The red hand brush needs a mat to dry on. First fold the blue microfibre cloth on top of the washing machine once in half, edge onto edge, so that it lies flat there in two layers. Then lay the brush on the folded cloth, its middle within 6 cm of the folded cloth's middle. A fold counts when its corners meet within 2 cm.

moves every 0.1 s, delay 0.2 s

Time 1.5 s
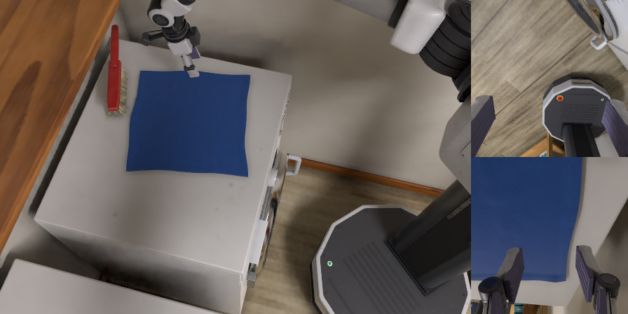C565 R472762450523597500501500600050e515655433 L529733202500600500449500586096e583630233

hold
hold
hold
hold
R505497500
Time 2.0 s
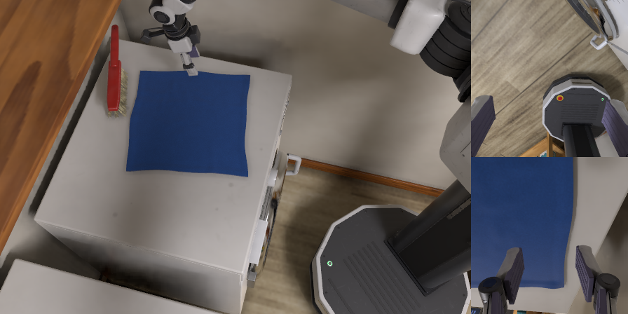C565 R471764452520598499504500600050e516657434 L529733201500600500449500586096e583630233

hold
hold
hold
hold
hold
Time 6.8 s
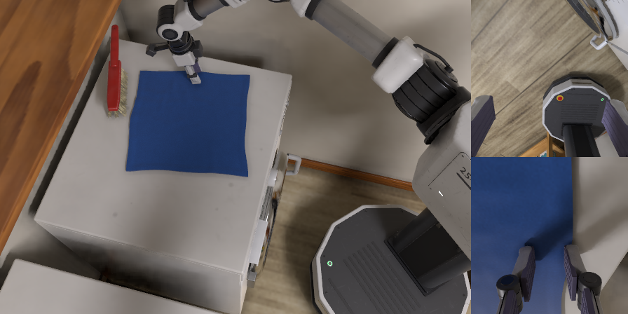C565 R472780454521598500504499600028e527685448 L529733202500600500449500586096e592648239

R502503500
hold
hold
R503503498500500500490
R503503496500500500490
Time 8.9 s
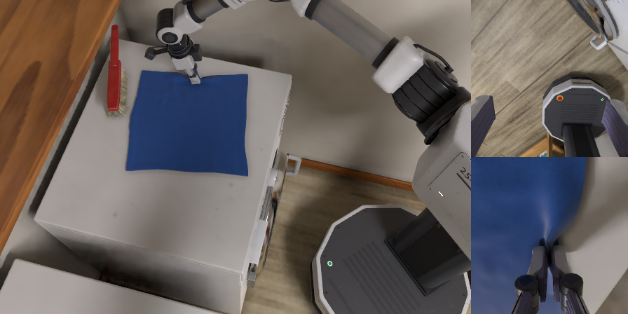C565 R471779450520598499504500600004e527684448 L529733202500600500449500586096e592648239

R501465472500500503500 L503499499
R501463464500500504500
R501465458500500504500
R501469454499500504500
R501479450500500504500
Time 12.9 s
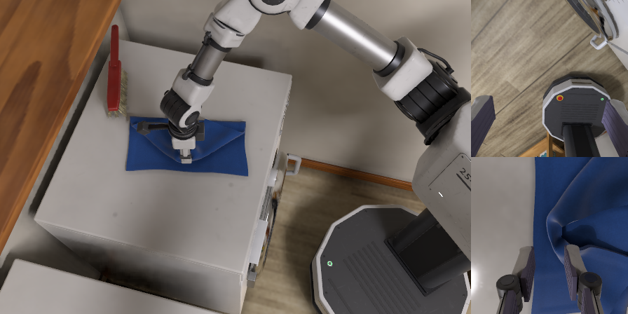C565 R470765384495600501498499600028e519655415 L529733201500600500449500586096e592648239

R511498519502480496500
R512499519502480496500
R512499519502480497500
R511499519502481497500
R511499518502481497500
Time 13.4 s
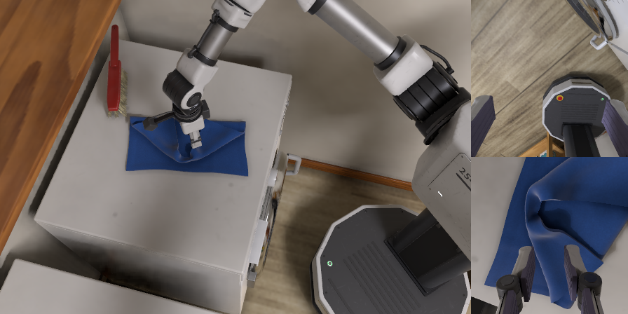C565 R474762395502600502461499592028e523657428 L529733202500600500449500586096e592648239

R511499518502480497500
R511499518502480497500
R511499518503481497500
R512500519503481497500
R512499518503481497500
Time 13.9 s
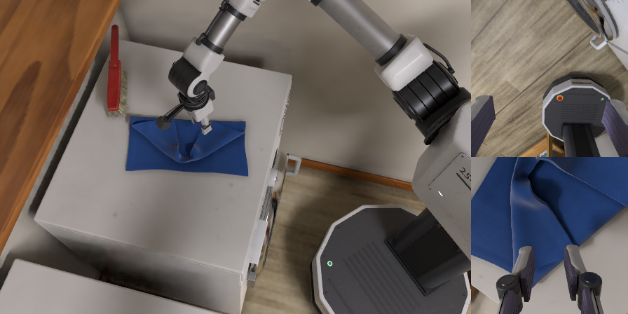C565 R478762403505600505434500575028e528662439 L529733202500600500449500586096e592648239

R512499518503480497500
R511499517503481498500
R508500512502488499500
hold
hold
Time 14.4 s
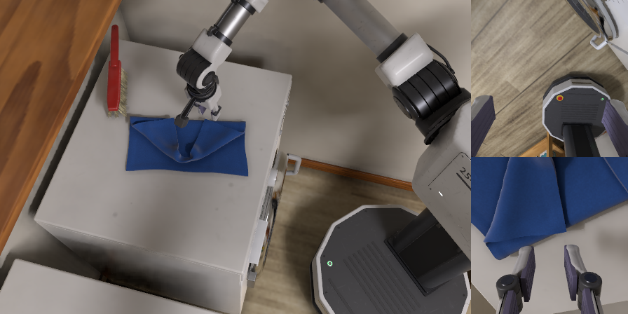C565 R483762413506599511412500547028e534672451 L529733202500600500449500586096e592648239

R502498500501500500500
R502498500
R501506499499499501500
R497521497497498502500
R495530495496498502500
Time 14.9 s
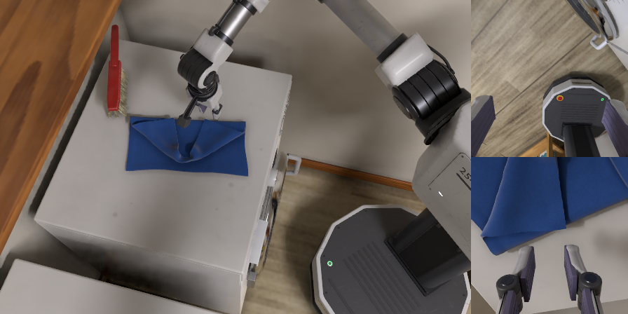C565 R484763413506599512411500545028e535673452 L529733201500600500449500586096e592648239

R495531494496498502500
R496526495497499502500
R499519498498499502500
R502511500499500501493
R504504499
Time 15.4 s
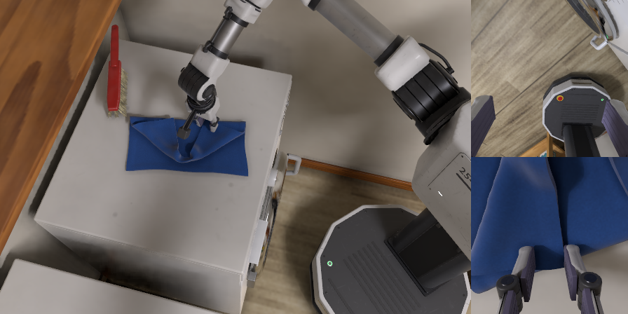C565 R481776411504600508410501543028e528672445 L529733202500600500449500586096e592648239

R505500498500500501490
R506499498500500501490
R506499498500500500490
R507499498
R506499499500500500490
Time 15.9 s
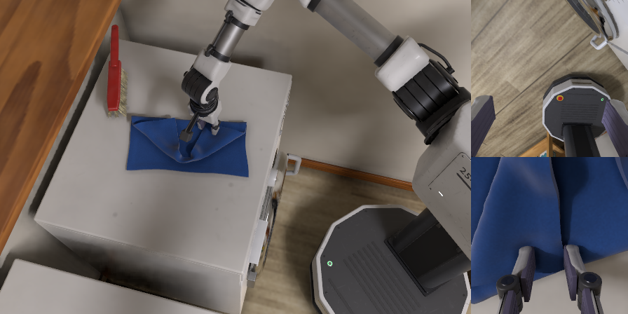C565 R482779410503600507410500543028e527673444 L529733202500600500449500586096e592648239

R504499500500500500491
hold
R501499500500500500497
R501499500500500500495
R502499500500500500495
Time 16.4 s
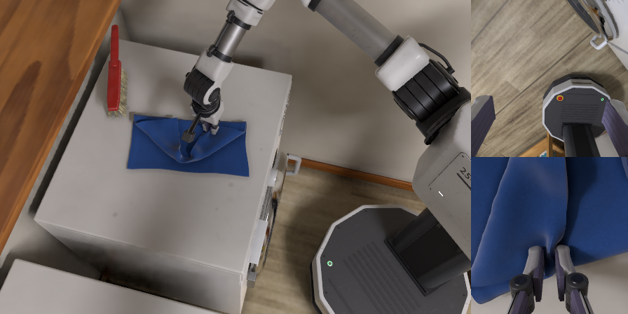C565 R483779410503600507410500543011e528674445 L529733202500600500449500586096e592648239

hold
hold
R504493497
R507483491501500500500
R510474486501500499500
R512471484502500498500
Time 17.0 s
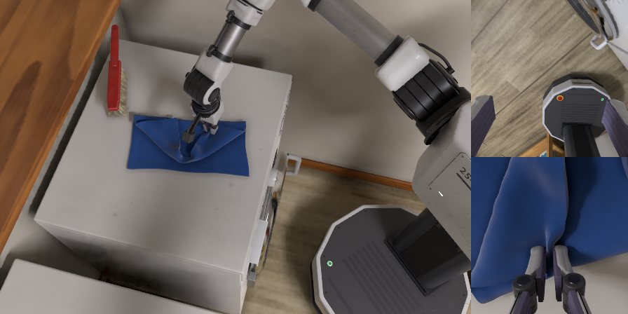C565 R484778409503600507410500543007e528673445 L529733202500600500449500586096e592648239

R511477488
R506488494
hold
hold
hold
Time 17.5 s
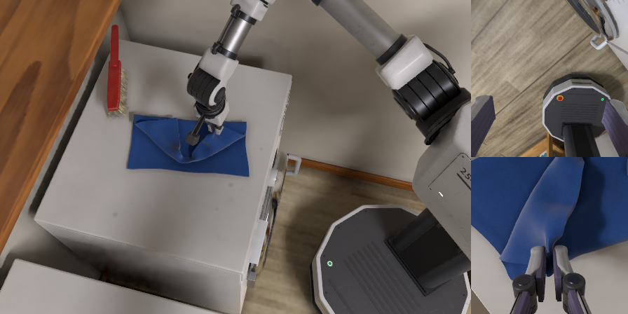C565 R487768403505599509410500543007e530667444 L529733201500600500449500586096e592648239

hold
hold
R503498500
hold
hold
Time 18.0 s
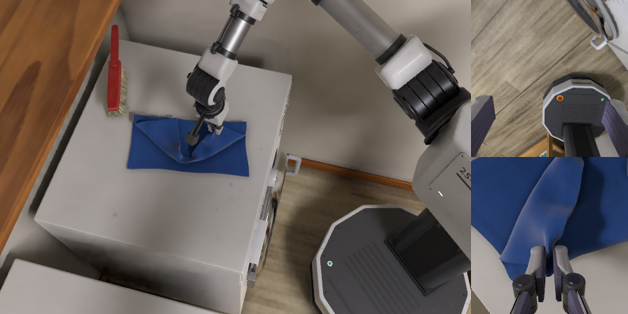C565 R487768403505599509410501543007e530667444 L529733202500600500449500586096e592648239

hold
hold
R507498496500507500500
R511497491500514501500
R513497488500518501500
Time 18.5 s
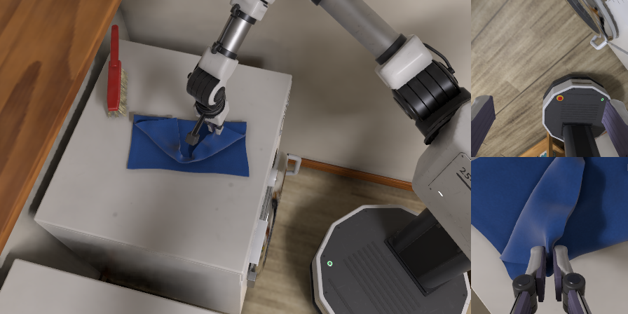C565 R488768403505599509410501543007e530667444 L529733202500600500449500586096e592648239

R514497487500518501500
R514498487500519500500
R514498488500518500500
R514498488500518500500
R513498488500518501500
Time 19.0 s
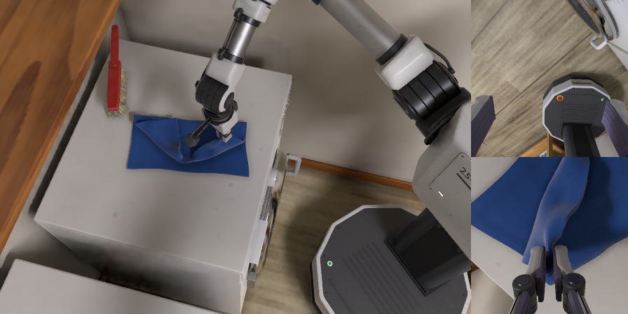C565 R494767397507600507428500569007e529665442 L529733202500600500449500586096e592648239

R513499488500519501500
R513500487499518501500
R514502487499518501500
R514506486499518501500
R513510485500517500500
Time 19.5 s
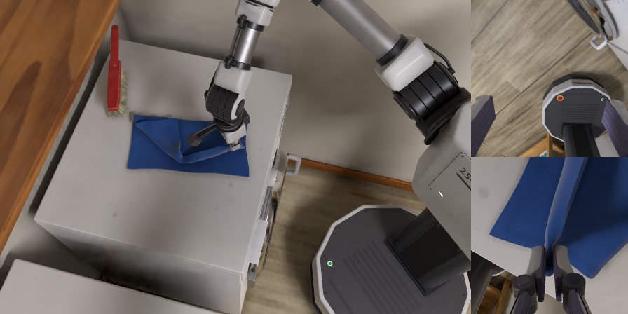C565 R499767391507600505453499588007e528661438 L529733202500600500449500586096e592648239

R513514484499517500500
R512516485499516501500
R511517486499514502509
R507510490499509501500
R504502494499504501518
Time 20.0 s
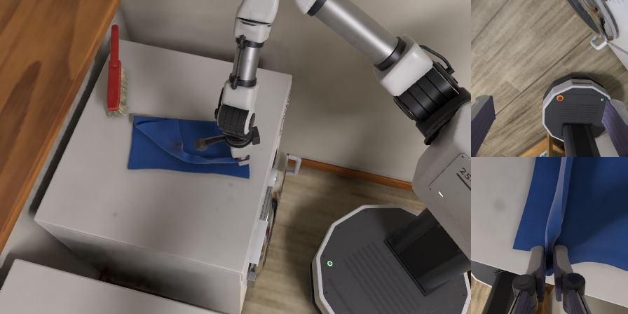C565 R505774383507600503481498598009e523658427 L529733201500600500449500586096e592648239

R502496495
R501493495500499500514
R501484496
R501475498500500500510
R502469500
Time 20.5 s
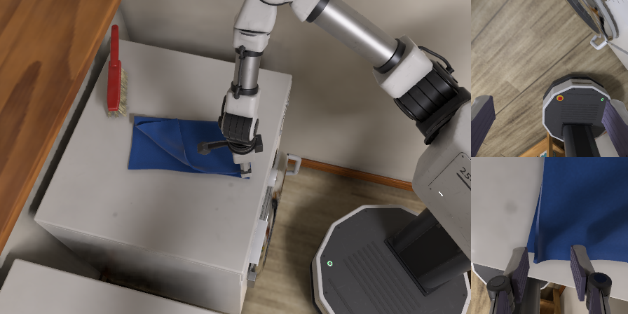C565 R506775380506600502486499599041e520656421 L529733202500600500449500586096e592648239

R503470501
R502481501
R501492500
hold
hold
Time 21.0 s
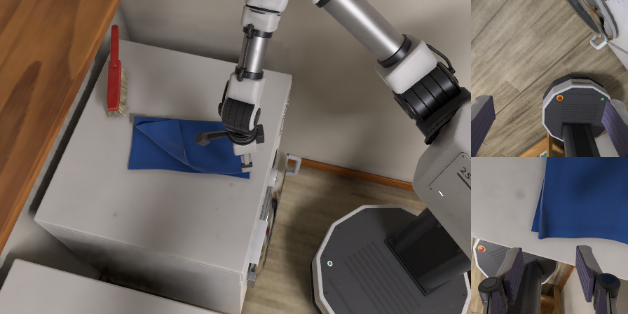C565 R506763380506600502487499599050e527651427 L529733202500600500449500586096e592648239

hold
hold
hold
R502499501
hold
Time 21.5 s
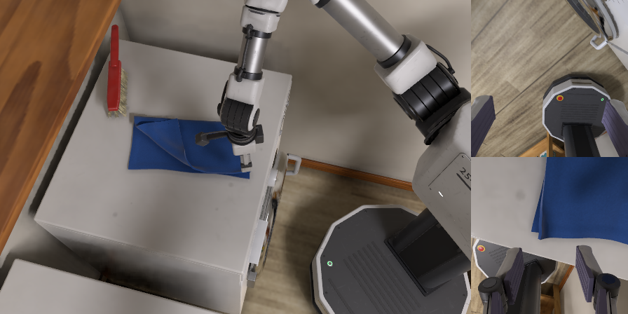C565 R506763380506600502486499599050e527650427 L529733202500600500449500586096e592648239

hold
hold
R503510504500500500460
R504521507500500500460
R503527508500500500460
R502525506500500500461
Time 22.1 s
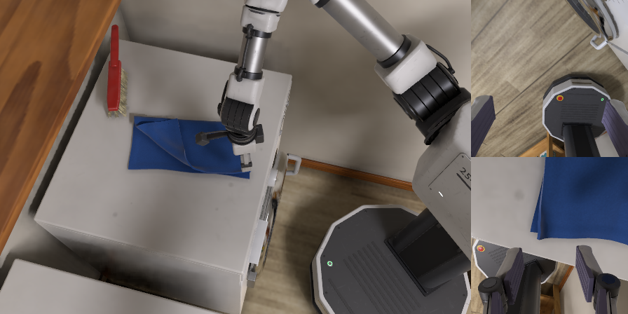C565 R506764380506600502486499599050e527652428 L529733202500600500449500586096e592648239

R502521503
R502517500
R502512494
R501508489
R501506487
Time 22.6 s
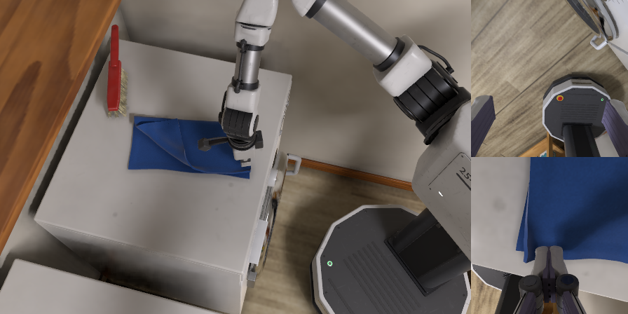C565 R507777383507600502486499599000e521659425 L529733202500600500449500586096e592648239

R501505488
R501504491
R501503495
R502502498
R502499499
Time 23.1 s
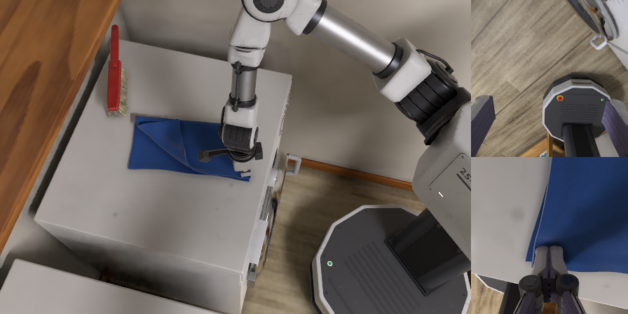C565 R507780377507600502486499599000e517657412 L529733201500600500449500586096e592648239

R502489500
R502477501500500500528
R502463504
R503457508
R503470507
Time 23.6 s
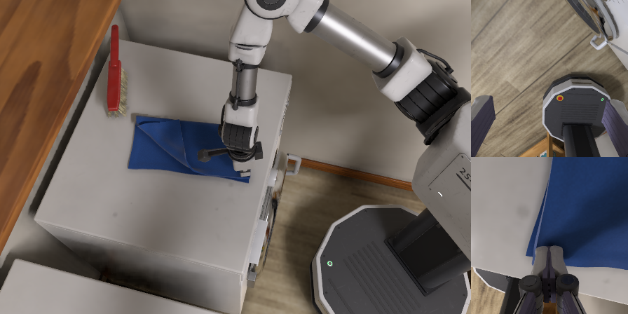C565 R506776377507600502486499599000e519654414 L529733201500600500449500586096e592648239

R502487503500500500500
hold
hold
hold
hold
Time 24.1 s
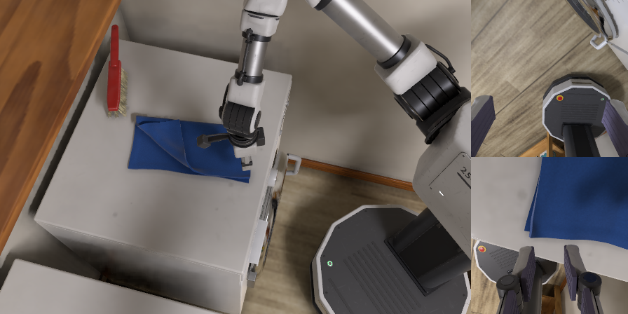C565 R507765379506600501486499599028e526651424 L529733202500600500449500586096e592648239

hold
R493499508500508500500
R484498515500515501500
R478498518500519501500
R478498519500520501500
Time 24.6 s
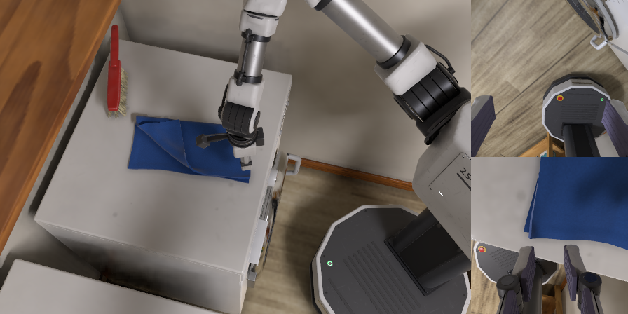C565 R506765380506600502490499599028e526651426 L529733202500600500449500586096e592648239

R479498518501520501500
R479497517501520502500
R479497517501520502500
R479497518501520502500
R478498518501520502500
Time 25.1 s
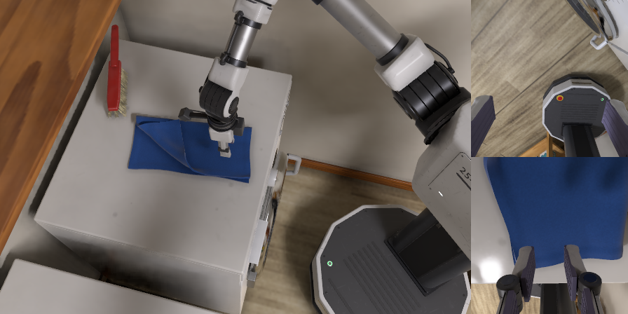C565 R495764388506600500521499598028e528659437 L529733202500600500449500586096e592648239

R478498518501519501500
R479498518501519501500
R479497518501520501500
R479497518501520502500
R479497517501520502500
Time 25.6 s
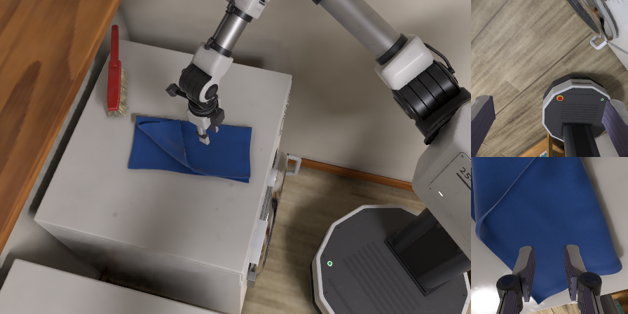C565 R482764398504600499556499583028e529664441 L529733202500600500449500586096e592648239

R479497517501520502500
R479497517501519501500
R479497517501519501500
R479497518502519501500
R479498518502519501500
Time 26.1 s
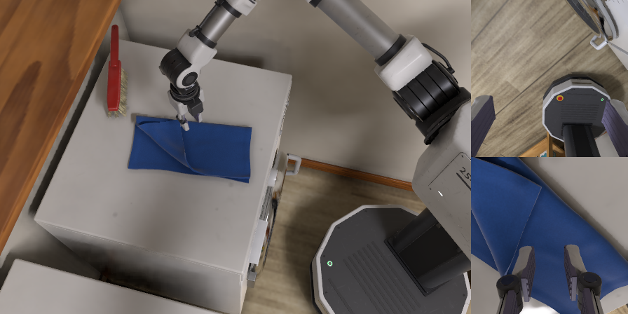C565 R471763407502600499581500559028e528665440 L529733202500600500449500586096e592648239

R480498516501518501500
R487497510501512502500
R496498504501505501500
hold
hold
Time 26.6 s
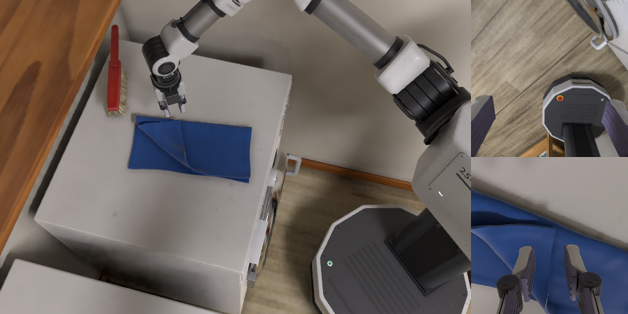C565 R460763415501600500595499532028e524666435 L529733202500600500449500586096e592648239

R502498500500500501500
R502498500
hold
hold
R502514496500501500500
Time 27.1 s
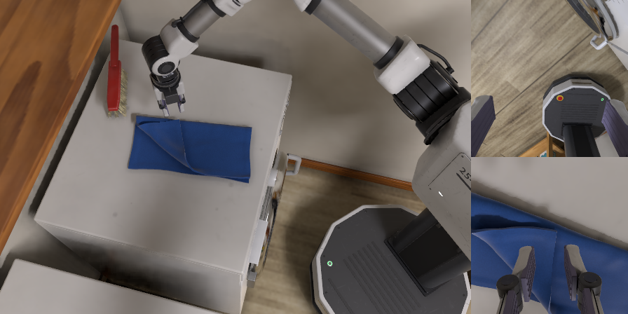C565 R460762415500600500595500531028e524666435 L529733202500600500449500586096e592648239

R501529493500502500500
R501534493500502500500
R500529494500502500500
R501522497
R502515499500501501493
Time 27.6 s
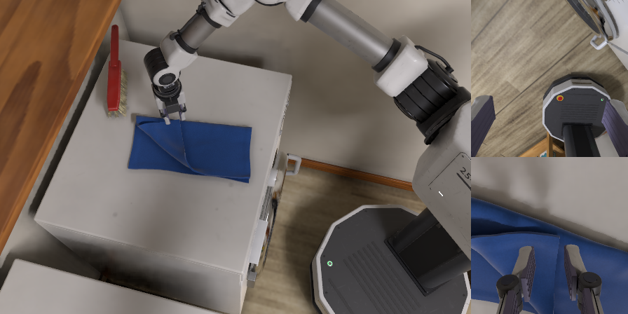C565 R460772413501600500596499529028e519668430 L529733202500600500449500586096e592648239

R501507499
R499502499500500501490
R498500499
R497500499500500500492
R497499499
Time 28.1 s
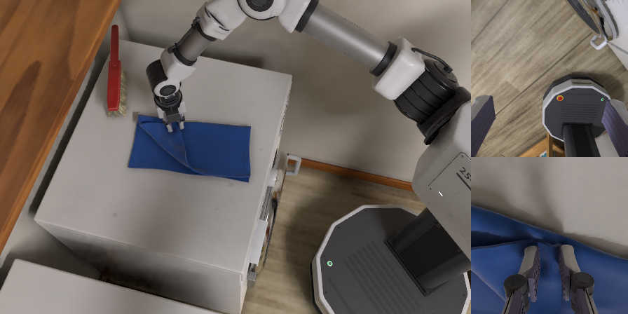C565 R459779412500600501596500527018e516671426 L529733202500600500449500586096e592648239

R498499499
R499499499
hold
hold
R502499500500500500495
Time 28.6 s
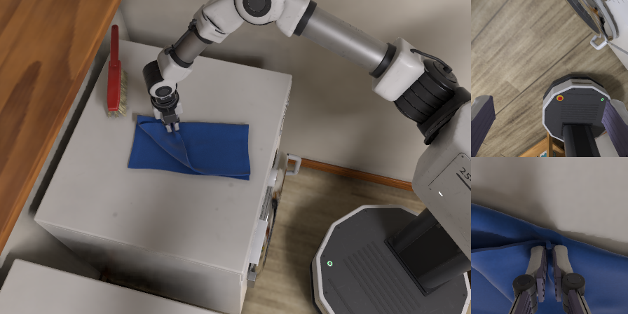C565 R457779411500600501596500527007e515672423 L529733202500600500449500586096e592648239

hold
hold
hold
R501497499
R496488494
R492478489500500501500
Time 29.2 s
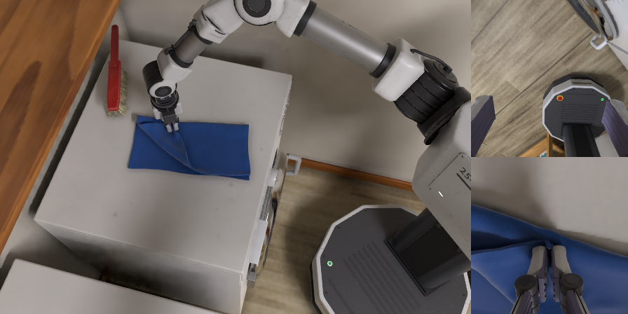C565 R457779411500600501596500528004e515672423 L529733202500600500449500586096e592648239

R490472486
R491472487
R494481491
hold
hold
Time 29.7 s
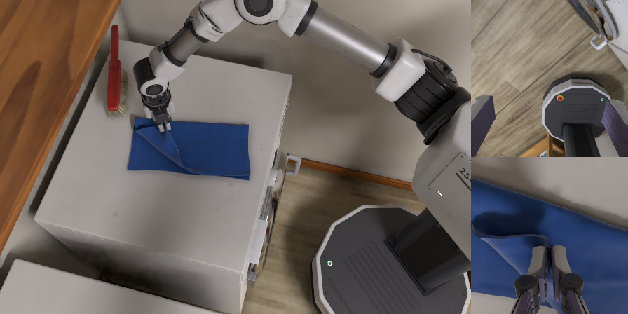C565 R453770407499600501596500528004e515667420 L529733201500600500449500586096e592648239

R502499501
hold
hold
hold
R498498495501492500500
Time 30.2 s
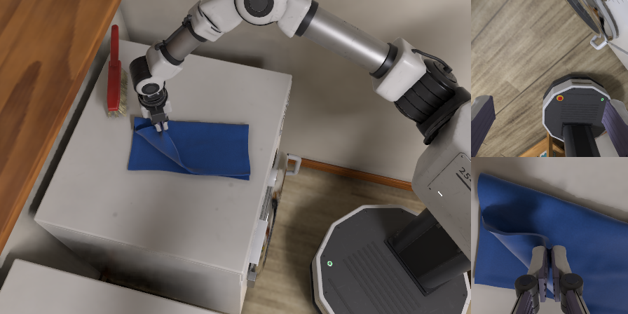C565 R452768406500600500596500528004e515666419 L529733202500600500449500586096e592648239

R494498491501485500500
R492497488501482500500
R491497488500481500500
R492497489500481500500
R492497489500481501500
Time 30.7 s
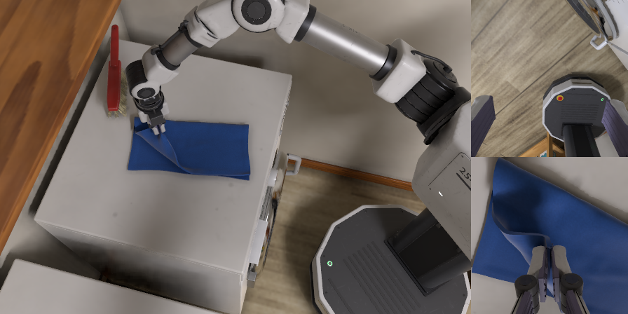C565 R449768403500600501590500543004e513667414 L529733202500600500449500586096e592648239

R492497489501481501500
R492497488501481501500
R492499488501481500500
R491501488500481500500
R491503487500481500500
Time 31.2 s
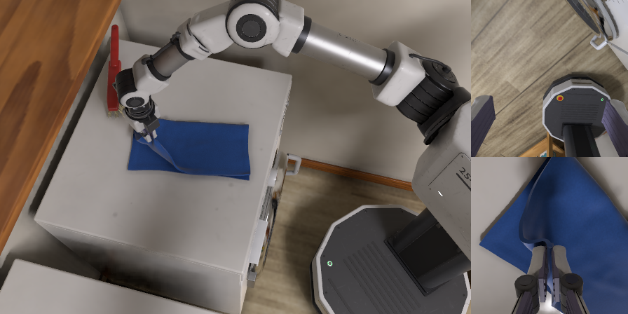C565 R444767397499600502571499570004e510668406 L529733202500600500449500586096e592648239

R491505487501481501500
R491509486501481501500
R490513485501482501500
R490516485501483502500
R490517486501485502515
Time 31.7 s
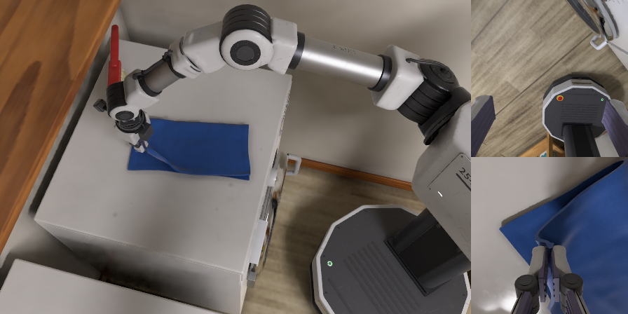C565 R439770391498600503544498590004e507673397 L529733202500600500449500586096e592648239

R494510490500491501512
R499502494500496501526
R501496496
R502492495500500501523
R502483496
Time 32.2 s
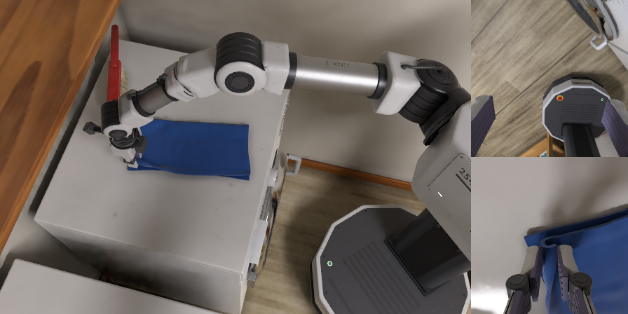C565 R434777385497600504525497597018e504681390 L529733201500600500449500586096e592648239

R502474498500500500510
R502469500
R502469500
R502479500
hold
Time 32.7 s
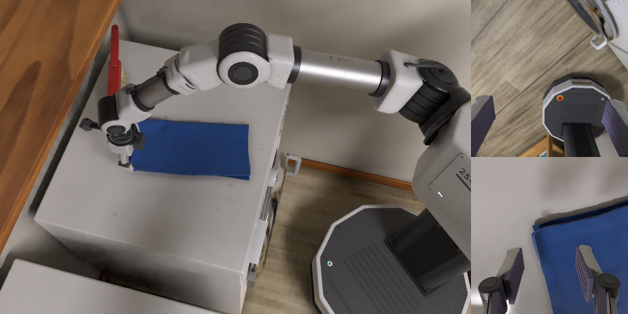C565 R434768383496600504525497597050e506675391 L529733201500600500449500586096e592648239

hold
hold
hold
R501495513499507503500
R499492527498514506503
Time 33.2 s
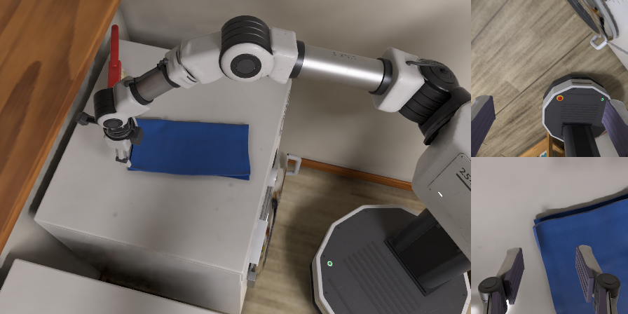C565 R434763383496600504525497597050e507672391 L529733202500600500449500586096e592648239

R498491535498517508500
R498491536498517508503
R497491535498518508500
R497491535499518508500
R497492535499517508500
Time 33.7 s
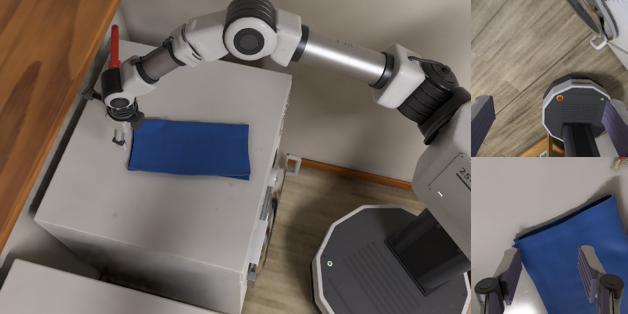C565 R433760396488599502545503589055e509668403 L529733202500600500449500586096e592648239

R497493535499517508503
R498494536499517508500
R498494536499517509500
R497495536499517509500
R497496535499517509500
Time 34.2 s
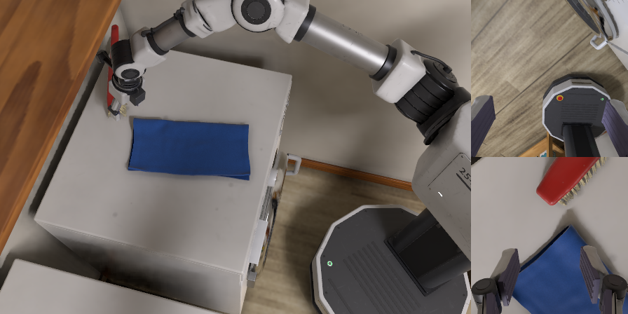C565 R430757414475597505568514572058e514667417 L529733202500600500449500586096e592648239

R497498535499517509500
R497499535499517509503
R497499536499517510503
R497499536499516510500
R498500536500516510500
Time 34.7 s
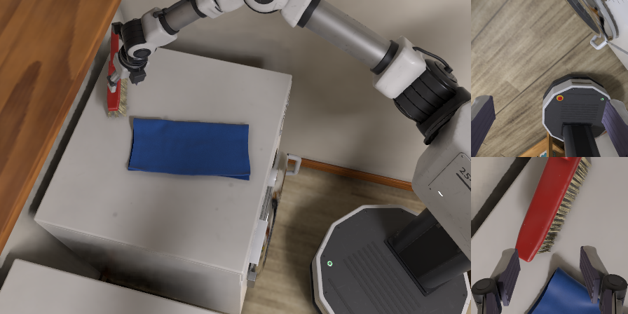C565 R428757432463592511583527548059e518670429 L529733202500600500449500586096e592648239

R498501536500516511500
R497502535500516512500
R497502535500516512500
R497502535501516512500
R498503532501514511500
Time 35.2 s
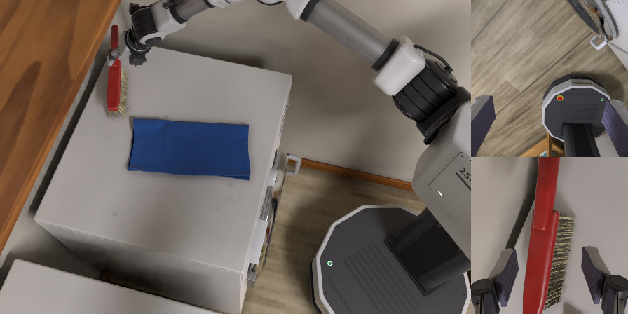C565 R425758450452585521587544523061e522675438 L529733202500600500449500586096e592648239

R499501521501509507500
R501499508
R502498500501501501500
hold
hold
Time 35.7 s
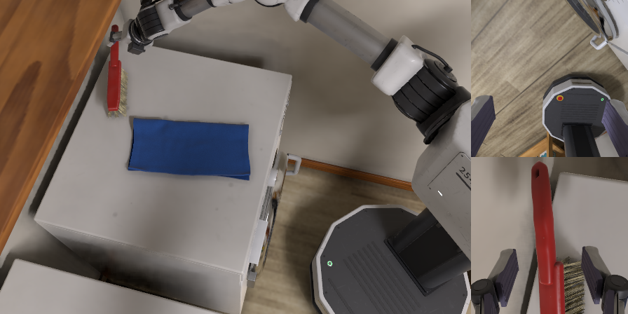C565 R423759463445578531583556507061e522679440 L529733202500600500449500586096e592648239

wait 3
R503498499
hold
R504498499
hold
R503498499
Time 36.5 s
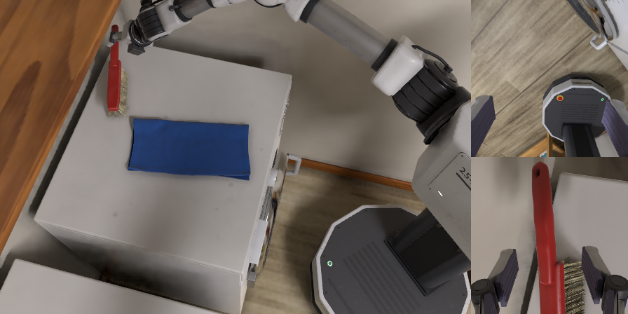C565 R423759463445577532583556507061e522679440 L529733202500600500449500586096e592648239

hold
R499502501500500500493
R493509504
R489513505500500500487
R487514505
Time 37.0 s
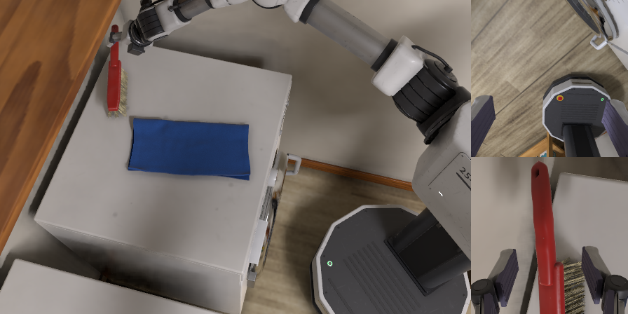C565 R422760463445578532583556507061e522679440 L529733202500600500449500586096e592648239

R489513505500500500481
R491512506
R494509504
hold
hold
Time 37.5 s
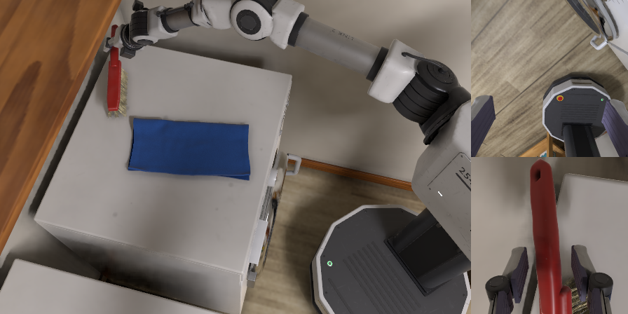C565 R416768466446578532583555506042e514689429 L529733202500600500449500586096e592648239

hold
R504498499500500501460
R503498499500500501460
R503498499501500500460
hold
